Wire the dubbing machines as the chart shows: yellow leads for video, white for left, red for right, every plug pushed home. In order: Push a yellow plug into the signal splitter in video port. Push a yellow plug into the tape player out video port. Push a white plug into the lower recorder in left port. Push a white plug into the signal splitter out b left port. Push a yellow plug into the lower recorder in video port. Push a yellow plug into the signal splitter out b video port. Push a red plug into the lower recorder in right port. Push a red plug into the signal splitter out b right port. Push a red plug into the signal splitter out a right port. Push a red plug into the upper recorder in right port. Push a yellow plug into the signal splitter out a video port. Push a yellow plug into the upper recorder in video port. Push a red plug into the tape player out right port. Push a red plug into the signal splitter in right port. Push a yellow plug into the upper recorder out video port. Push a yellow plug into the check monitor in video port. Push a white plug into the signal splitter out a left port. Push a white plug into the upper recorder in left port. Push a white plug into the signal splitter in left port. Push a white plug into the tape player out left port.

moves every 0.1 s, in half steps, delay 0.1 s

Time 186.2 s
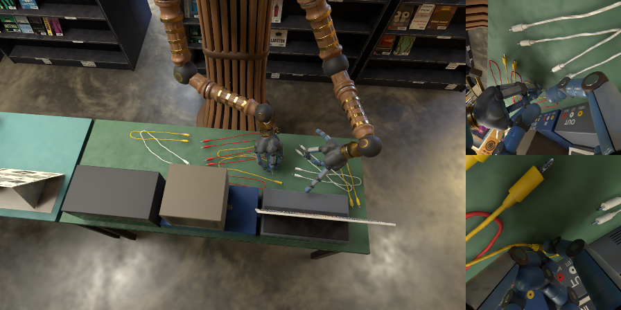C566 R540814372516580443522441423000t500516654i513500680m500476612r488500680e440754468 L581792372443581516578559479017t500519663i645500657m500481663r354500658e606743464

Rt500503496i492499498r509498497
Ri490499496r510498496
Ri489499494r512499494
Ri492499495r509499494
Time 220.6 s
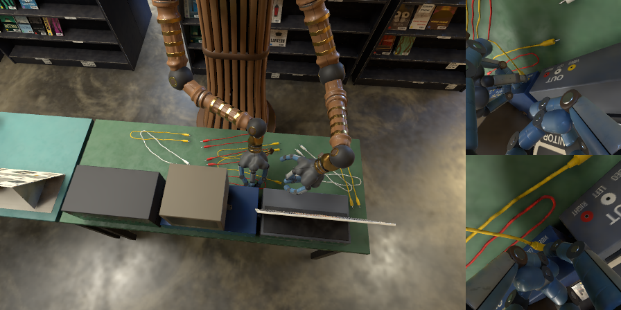C566 R516806347494578438493438422000t500517653i509503678m500476611r494503677e437748455 L552786344445583496583556507000t500486659i607500679m500524613r480500679e600740451

Rt500502499i494488499r495488503
Rt500502500i496490499r493491503
Rt500502498i499494499r493497502
Rt500504495i507494501r493498501
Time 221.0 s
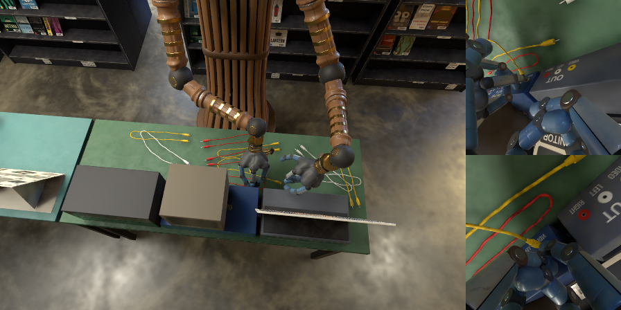C566 R516805347495578438493437422000t500515656i507497679m500476611r489493680e437748455 L552786344445583496583556507000t500486659i607500679m500524613r480500679e600740451

Rr493502501
Rt500504495i507493501r493503501
Ri507494501r496503500
Ri507498501r500502498
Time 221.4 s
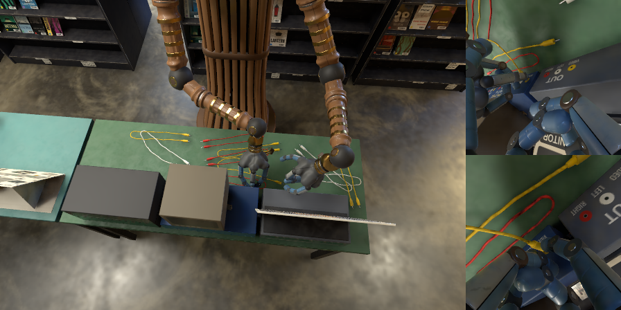C566 R516806347495578438493438422000t500517653i514494680m500476611r480493682e437748455 L552786344445583496583556507000t500486659i607500679m500524613r480500679e600740451

Ri507504501
Ri507507501
Rt500502498i504506500r499502500
Rt500502499i501503498r498503500
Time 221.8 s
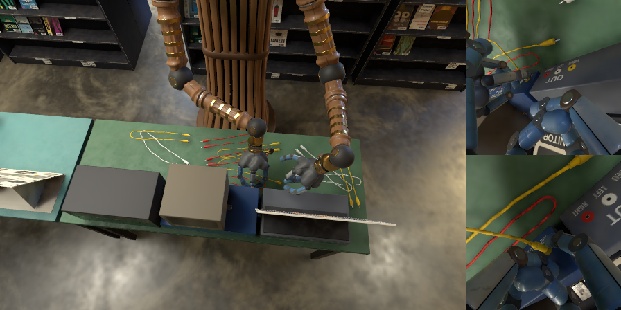C566 R516807347494578438493438422000t500517652i521496681m500476611r481495680e437748455 L552786344445583496583556507000t500486659i607500679m500524613r480500679e600740451

Rr498504499
Rt500502499
Rt500502500
Rt500502500i500501500r499501500
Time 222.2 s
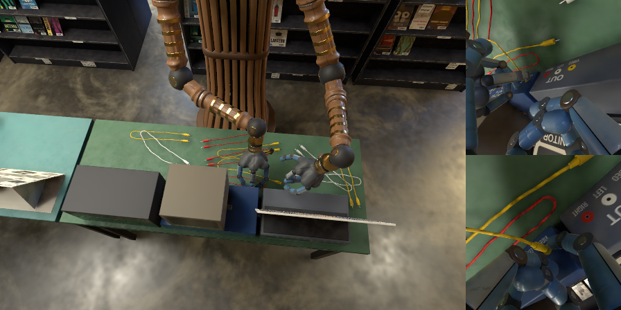C566 R516807347494578438493438422000t500517654i522499679m500476611r479499679e437748455 L552786344445583496583556507000t500486659i607500679m500524613r480500679e600740451

R500498509t500502498e497496492
R502498519500502500500t500504495
R503500526t500504494
R504504529t500504495
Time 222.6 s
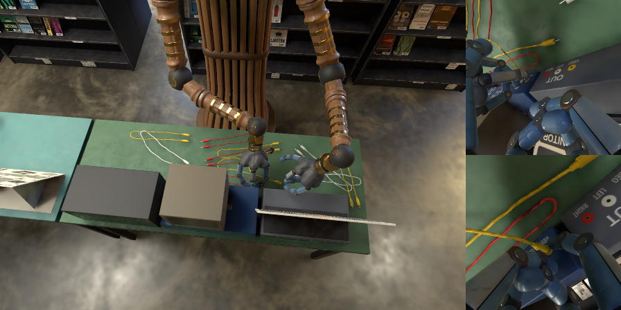C566 R516807349494578438493438422000t500516655i522500679m500476611r478500679e437748455 L552786344445583496583556507000t500486659i607500679m500524613r480500679e600740451

R502506523
R502508519
R500506513
R498502508
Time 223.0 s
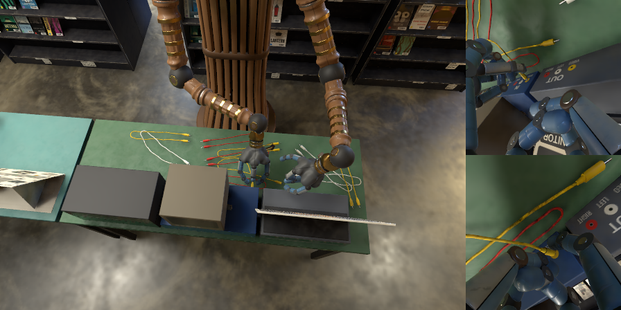C566 R517808354494578438493438422000t500517652i522500679m500476611r478500679e437750459 L552786344445583496583556507000t500486659i607500679m500524613r480500679e600740451

Rt500502498
Rt500502499
hold
Rt500502499i493500500r507500500
Rt500502500
Ri493500499r507500499
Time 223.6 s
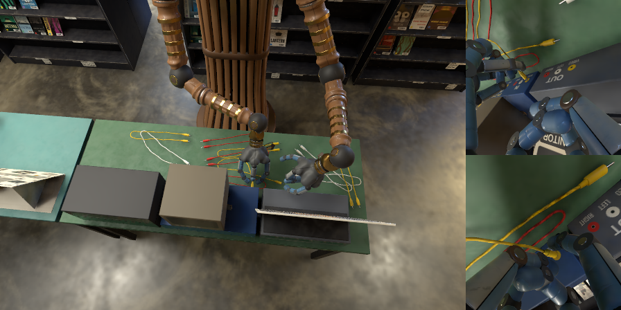C566 R517809355494578438493438422000t500517654i521500679m500476611r479500679e437751460 L552786344445583496583556507000t500486659i607500679m500524613r480500679e600740451

Ri491500498r509500498
Rt500504495i490500497r509500497
Ri491500497r508500497
Rt500504494i491500496r508500497
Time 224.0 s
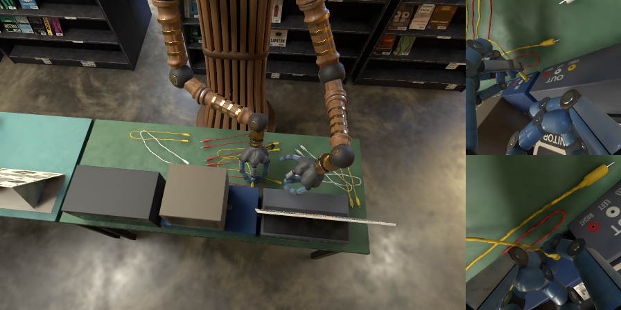C566 R517809355494578438493438422000t500515656i511500678m500476611r489500678e437751460 L552786344445583496583556507000t500486659i607500679m500524613r480500679e600740451

Ri487500493r511500495
Ri486500492
Ri485500491r513500493
Ri484500490r515500491
Rt500502498r516500490
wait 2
R498496499
R499494497
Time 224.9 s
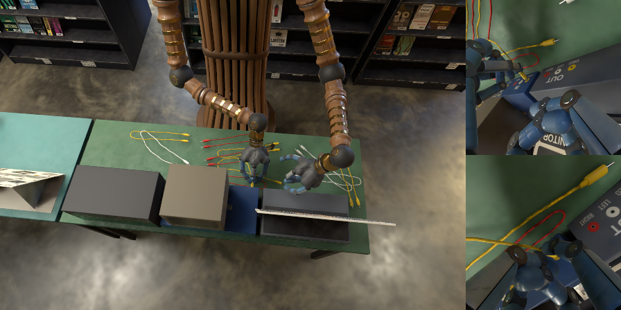C566 R517809355494578438493438422000t500517652i510500678m500475611r491500678e437751460 L552786344445583496583556507000t500486659i607500679m500524613r480500679e600740451

R498494495
R497496492
R497496492
R497496492
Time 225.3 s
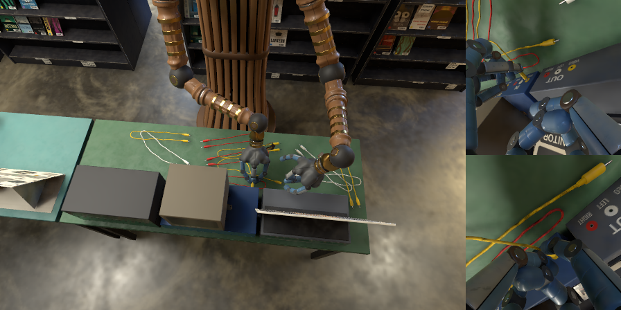C566 R517808354494579438493438422000t500516653i510497678m500476611r491497678e437750459 L552786344445583496583556507000t500486659i607500679m500524613r480500679e600740451

hold
R496498494
hold
Ri494505497r506505497
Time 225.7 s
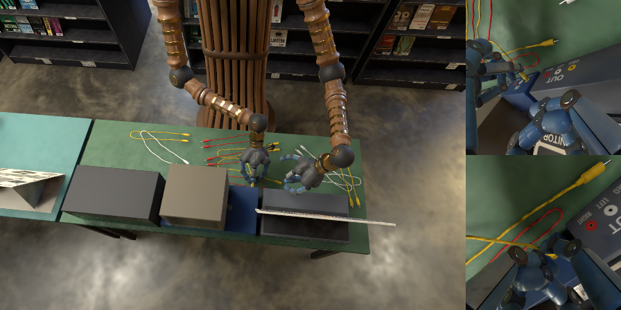C566 R517808353494579439493438422000t500517652i510496678m500476611r491496678e437750458 L552786344445583496583556507000t500486659i607500679m500524613r480500679e600740451

Ri490508494r509509494
R493496492i486511491r512511492
Rt500502499i484511490r515511490
R492496489i484511490r515511490
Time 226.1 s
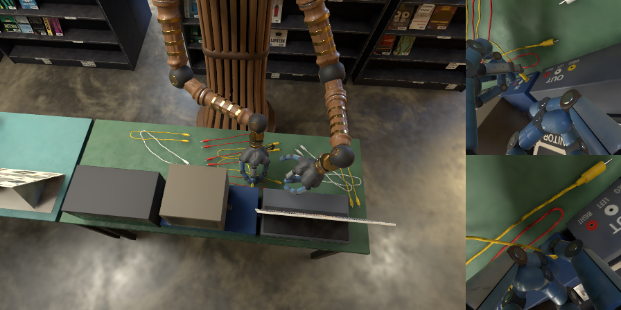C566 R517808353494579439493438421000t500517652i509500678m500476611r490500678e437750458 L552786344445583496583556507000t500486659i607500679m500524613r480500679e600740451

R492494489t500502500
R494494490
R494494490
hold
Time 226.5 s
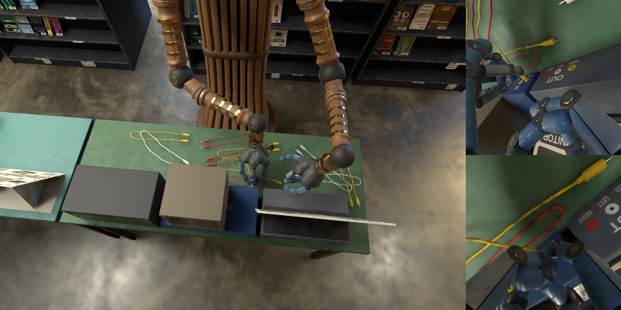C566 R517808353494579439493439421000t500516655i509503678m500476611r490504678e437750458 L552786344445583496583556507000t500486659i607500679m500524613r480500679e600740451

hold
R496494494
R498496499
R500496504
R502496505
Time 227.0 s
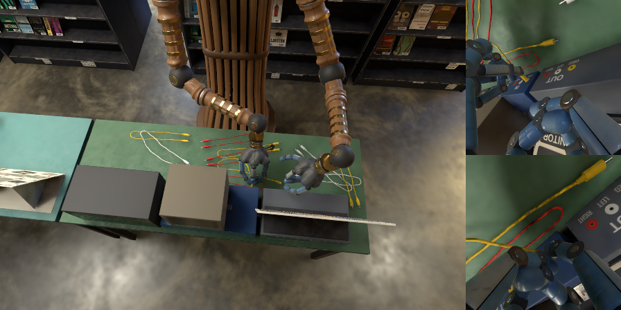C566 R517808353494579439493439421000t500516655i509504678m500476611r490505677e437750459 L552786344445583496583556507000t500486659i607500679m500524613r480500679e600740451

R500494504
hold
hold
Rt500503497i493488496r507488498
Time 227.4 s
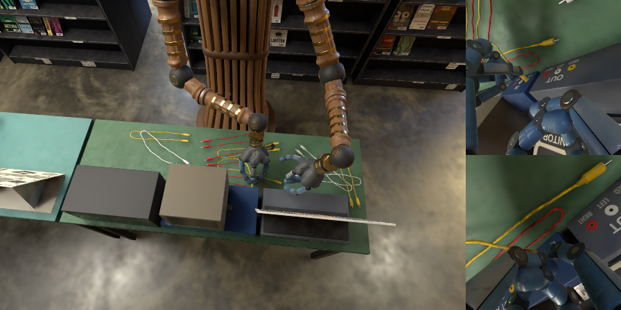C566 R517808354494579439493438422000t500516655i509507678m500476611r491509677e437751459 L552786344445583496583556507000t500486659i607500679m500524613r480500679e600740451

R499498502i494488497r505488499
R501502507t500502498i498491498r502490500
R500504509t500502499i498500499r501498499
R502504510t500502500i498502499r501500499
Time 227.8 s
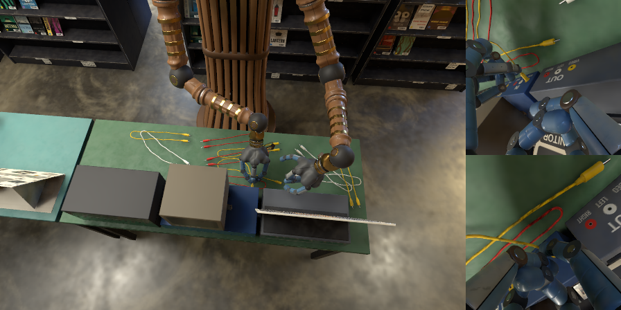C566 R517807354494578438493438422000t500516654i507497677m500476611r494500677e437750459 L552786344445583496583556507000t500486659i607500679m500524613r480500679e600740451

R500502509t500503498i498502499
Rt500504494
R498500504t500504495
Rt500504495
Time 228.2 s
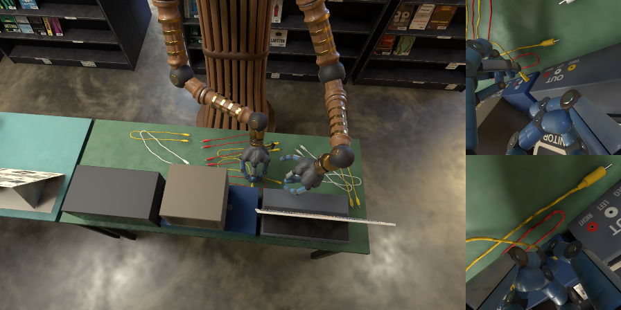C566 R517808355494578438493438422000t500516655i507500677m500476611r493502677e437751460 L552786344445583496583556507000t500486659i607500679m500524613r480500679e600740451

Rt500503496
Ri498500499
R498498499
R496498496t500502498
R493498492
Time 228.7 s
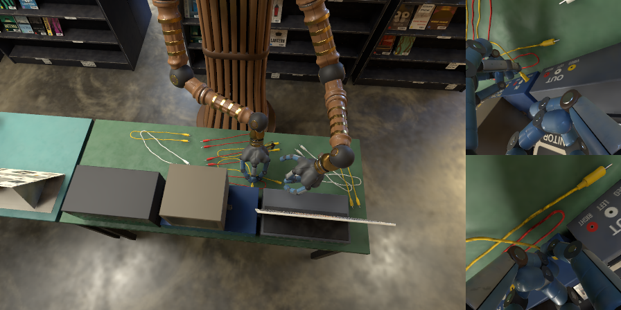C566 R517808355494578438493438422000t500517652i507499677m500476611r493502677e437751460 L552786344445583496583556507000t500486659i607500679m500524613r480500679e600740451

R492498489t500502499
R493498487t500502499
R495498488t500502500
Rt500502500
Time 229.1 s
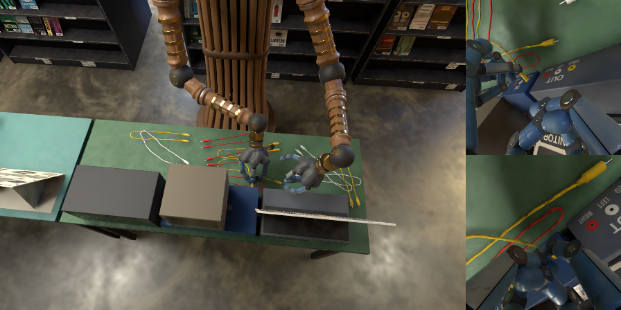C566 R517808353494579439493438422000t500517653i507496677m500475611r494498676e437750459 L552786344445583496583556507000t500486659i607500679m500524613r480500679e600740451

Rt500502500r501503499
R495500493t500503498r502505499
Rt500504495r502506499
Ri507504501r493501501
Rt500504494
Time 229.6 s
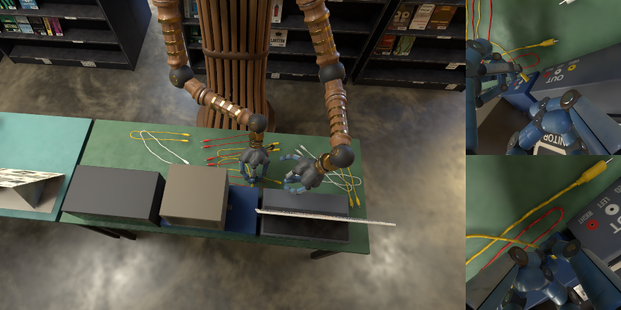C566 R517808353494579439493438422000t500516655i507496676m500476611r494498676e437750459 L552786344445583496583556507000t500486659i607500679m500524613r480500679e600740451

Ri507505501r493500501
Ri507508501r493499501
Ri507508500r493499500
Rt500502498i508503500r492499501
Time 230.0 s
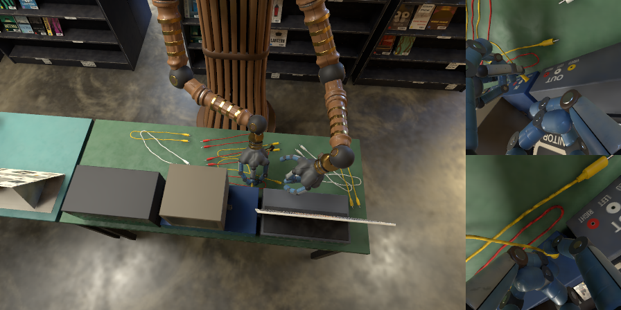C566 R516808352494579438493438422000t500517652i514501677m500476611r487498676e437750458 L552786344445583496583556507000t500486659i607500679m500524613r480500679e600740451

Rt500502499i508497502r494501502
Ri504495502
Rt500502499r498502501
Rt500502499i500498501r499501501
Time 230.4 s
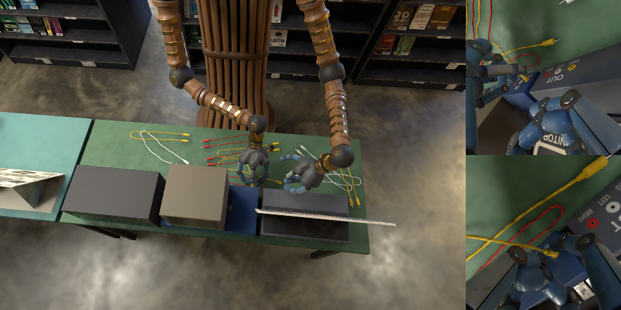C566 R516808352494578438493438422000t500517653i523502678m500476611r479499678e437750458 L552786344445583496583556507000t500486659i607500679m500524613r480500679e600740451

Rt500502500
Rt500502500
Rt500503498
R498494504t500504495 L501498503500498500500
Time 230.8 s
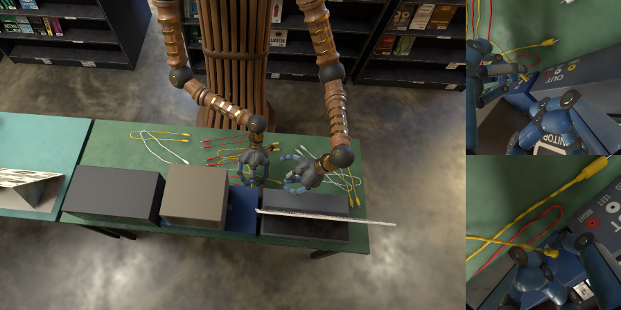C566 R516808352494578438493438422000t500515656i523500679m500476611r478499679e437750458 L552786344445583496583556507000t500486659i607500679m500524613r480500679e600740451

R500478513 L512498508498492499500
R504464524500496500500t500504495e492502503 L525498513498484499500
R506468528503486504500t500503496 L534498517498478499500
R508482524503476508500 L535500520497474501500
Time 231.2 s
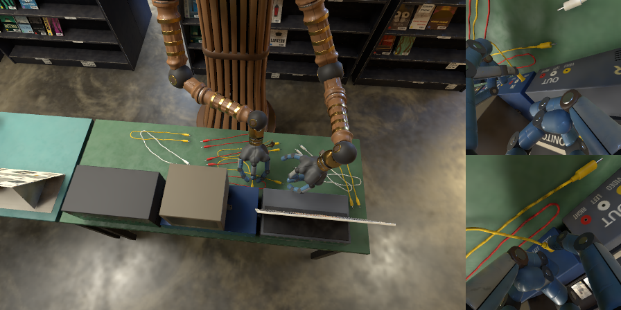C566 R517803355496579438495438422000t500517653i523500679m500476611r478499679e436751460 L556786345445583490582555514000t500486659i607500679m500524613r480500679e600742455

R513492520504470509500 L538502519498474499500
R517494515504470509500 L538504517498474499500
R519492512503470508500t500502498 L537504516498472499500
R521494511503470508500t500502499 L533504514498472499500
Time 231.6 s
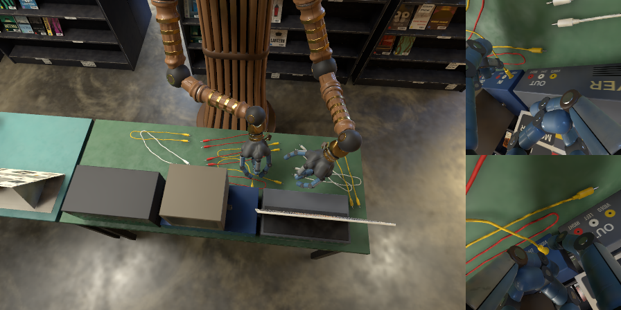C566 R521801359503580440517441421000t500517652i523500679m500476611r478499679e433751461 L565787349449583478578556529000t500486659i607500679m500524613r480500679e596748466

R521494508504470509500 L530502513498472499500
R522496509504470509500t500502500 L526504511498472499500e478516531
R521496506504470509500 L522506509499472497500
R521496504504470509500t500502500e491480464 L519508507499472497500
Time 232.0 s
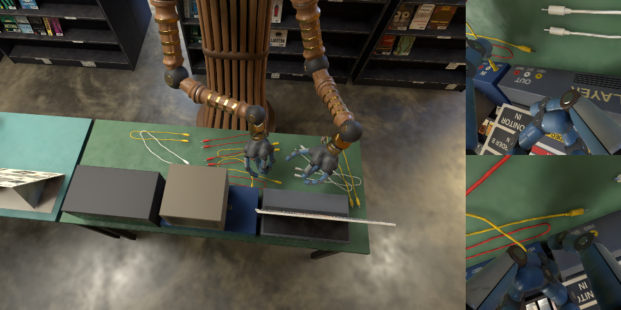C566 R527801361511582444539445426000t500516654i523500679m500476611r478499679e432750458 L572788351455583466570556545000t500486659i607500679m500524613r480500679e590753474

R521498504505470507500t500503498 L515506505498472499500
R520498501504470506500t500504495 L514508503498472499500
R519500503504468506500 L511510501496472498500
R516500504504470509500t500504494 L509514500496472498500
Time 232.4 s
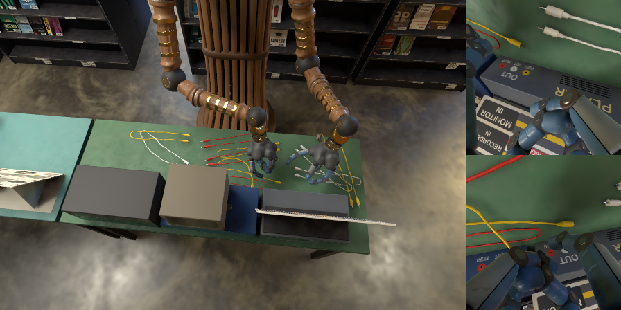C566 R532801361518585450559450436000t500516654i523500679m500476611r478499679e430746452 L576790351464582456559557558000t500486659i607500679m500524613r480500679e581757480

R517502502504470509500 L509520500498472499500
R518508500505470507500 L507526499498472499500
R519508498505470507500 L508528497499472497500
R520510501503468508500t500502498e504470460 L508530497497472496500
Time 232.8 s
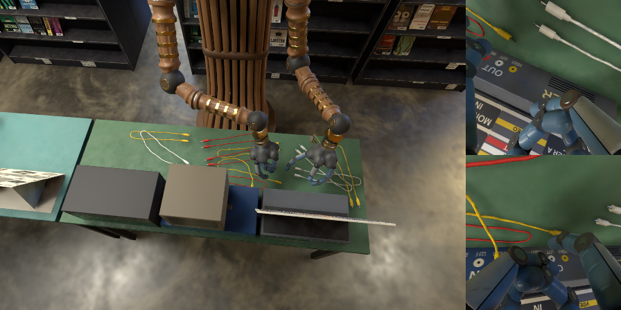C566 R536802362522588457575457450000t500517652i523500679m500476611r478499679e430742445 L579795350474582449545557568000t500486659i607500679m500524613r480500679e571760484

R521510499503468508500t500502499 L504534497496472498500
R517510497505470507500 L500538496498472499500
R516510499505474507500t500502499 L498536495498476499500
R514510498504476506500t500502499 L496530494496480498500
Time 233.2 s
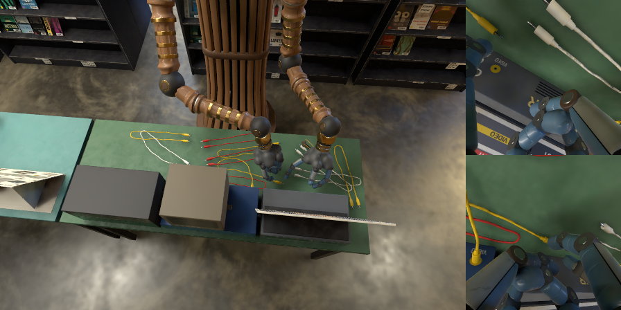C566 R541805361526590466587463468000t500517653i523500679m500476611r478499679e432736437 L581804348486581443531558576000t500486659i607500679m500524613r480500679e562761487

R513508497502480505500t500502500 L496524496499482497500
R509504500501484503500t500502500 L495518497499486497500
R503500499502492501500t500503498 L498508499498492499500
Rt500504495
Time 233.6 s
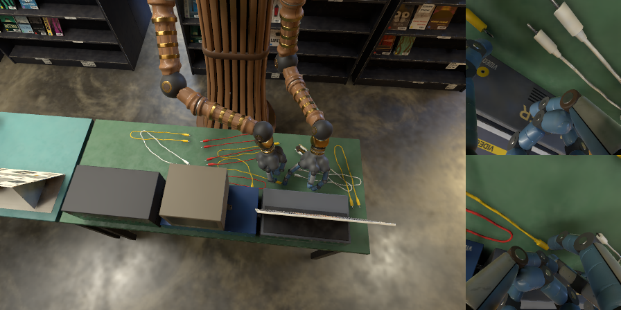C566 R544807361527592470592467480000t500515656i523500679m500476611r478499679e434732433 L581809347493581441522558578000t500486659i607500679m500524613r480500679e558761489

hold
Rt500504495
Rt500503496
L498504504
L499510506
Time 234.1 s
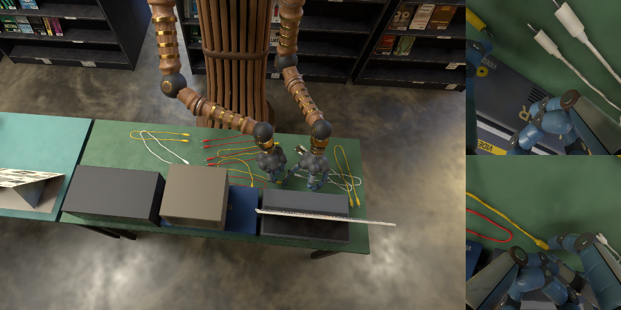C566 R544807361527592471592467480000t500517652i523500679m500476611r478499679e435732432 L581809347494581441522559578000t500486659i607500679m500524613r480500679e557761489

L500510504
Rt500502498 L500508504
Rt500502499 L499506502
L499504502
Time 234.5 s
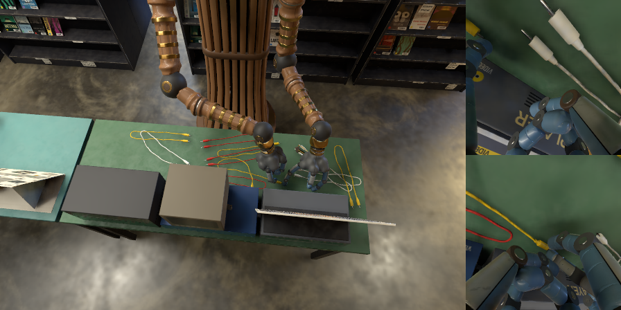C566 R544807361527592471592467480000t500517652i523500679m500476611r478499679e435732432 L581812347493581441522559578000t500486659i607500679m500524613r480500679e556761489

Rt500502500
hold
Rt500502500 L496498503
Rt500503498
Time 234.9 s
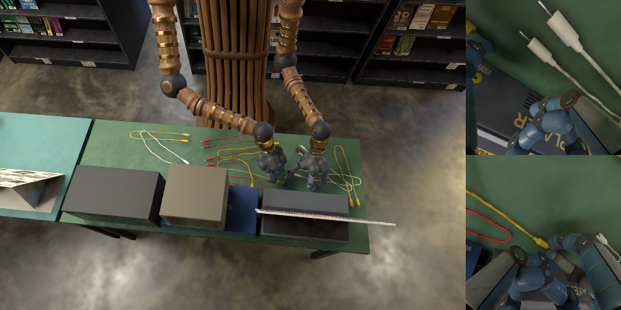C566 R544807361527592471592467480000t500516655i523500679m500476611r478499679e435732432 L581812347494581441522559578000t500486659i607500679m500524613r480500679e557761489

Rt500504495
hold
Rt500504494 L499490502
L498484504
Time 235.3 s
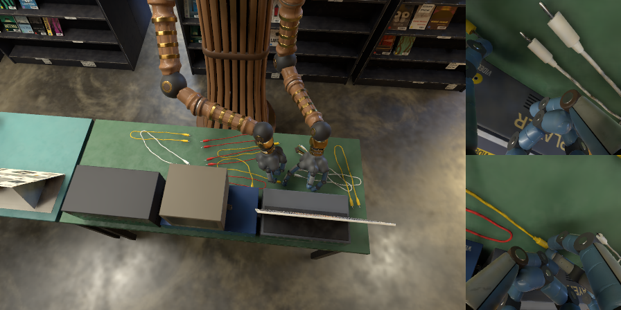C566 R544807361527592471592467480000t500517653i523500679m500476611r478499679e435732432 L581812347494581441522559578000t500486659i607500679m500524613r480500679e556761489

L494486508
L489492513
Rt500502498 L493498510
Rt500502499 L497504505
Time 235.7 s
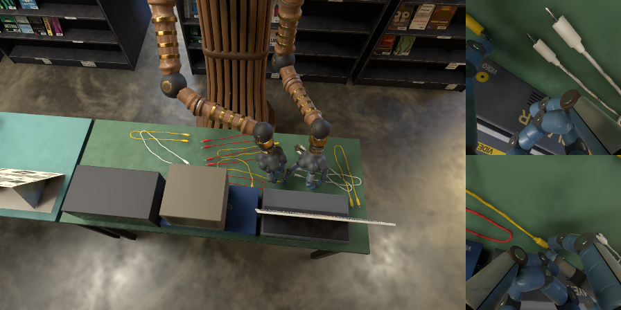C566 R544807361527592471592467480000t500517652i523500679m500476611r478499679e435732432 L580810349493581441522559578000t500486659i607500679m500524613r480500679e554761490

L498506504
Rt500502499 L499506502
Rt500502499 L499504502
Rt500502500 L496504503
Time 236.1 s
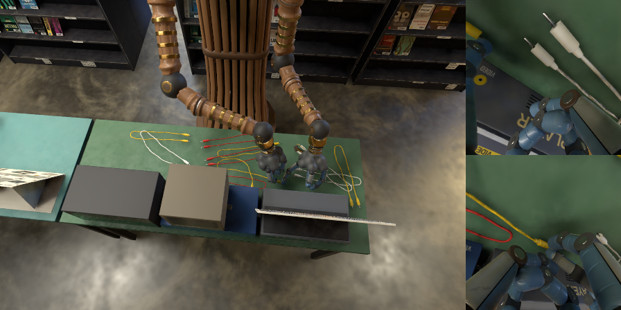C566 R544807361527592471592467480000t500517653i523500679m500476611r478499679e435732432 L580812349494581441522559578000t500486659i607500679m500524613r480500679e554762490

Rt500502500
hold
Rt500504495 Li499501500
Li499502500
R499500502t500504494 L499498502
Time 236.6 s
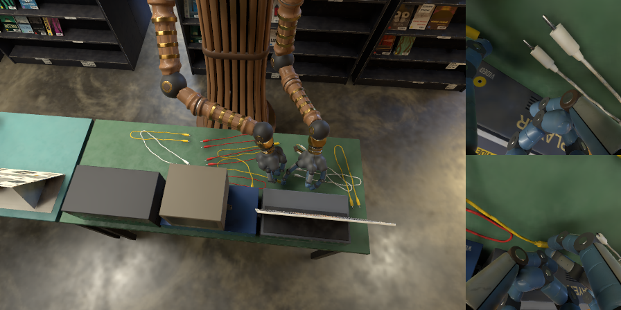C566 R544807361527592471592467480000t500515656i523500679m500476611r478499679e435732432 L580812349493581441522559578000t500486659i607500679m500524613r480500679e553762490

R495508497500498504500
R489516490503496508500 Li501502501
R492520489501496507500 Li502501501
R496520494500498504500
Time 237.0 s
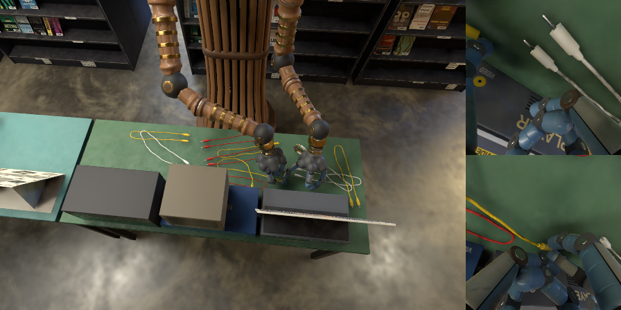C566 R543810360524593472594470481000t500517652i523500679m500476611r478499679e436730431 L580812349493581441521559578000t500486659i607501679m500524613r480500679e554762490

R497514501t500502498 Li501500500
R496502503t500502499 Li500500498
Li505499496
Rt500502500 Li506499496
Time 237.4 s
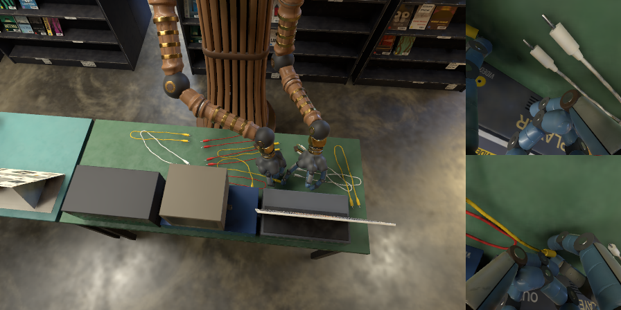C566 R543813358523594473594472482000t500517653i522500679m500476611r478499679e438730431 L580812349493581441521559578000t500486659i608500680m500524613r480500679e554762490

Rt500502500 Li503499497
Rt500502500 Li498500500
Rt500503498 Li495501502
Rt500504495i493500500r507501500 Li496501503
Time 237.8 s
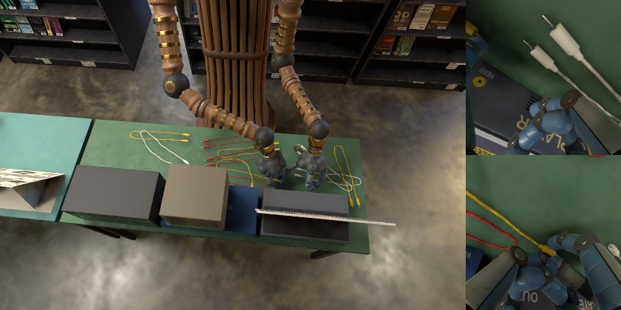C566 R543813359523593473594472482000t500515656i523500679m500476611r478499679e438730431 L580812349493581441522559578000t500486659i611499676m500524613r480500679e554762490

hold
Rt500504494i493500499r507500499
Ri491500498r509500498
Ri491500497r509500497
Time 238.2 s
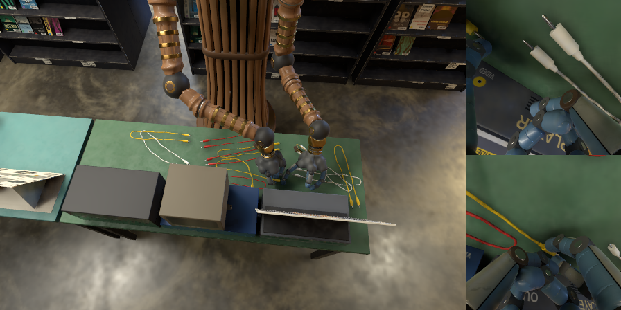C566 R543813359523593473594472482000t500517653i516500679m500476611r484500679e438730431 L580812349494581441522559578000t500486659i608500679m500524613r480500679e554762490

Ri491500497r509500497
Rt500502498
Rt500502499
hold
